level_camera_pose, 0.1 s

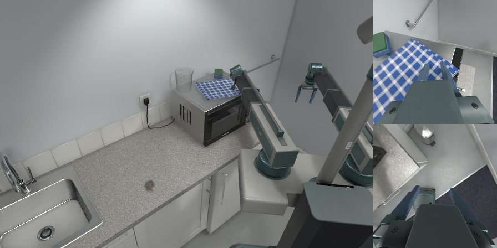R 787 924 1415, 0 100 0, 99 0 -12, 80. L 381 853 1518, 33 70 63, 88 1 -47, 31. Camera 2107, 0 62 78, 100 0 0
R697731604500600500599500488080 L595713629533570563588501453031

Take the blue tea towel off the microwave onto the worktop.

L600715624532574559588500453031
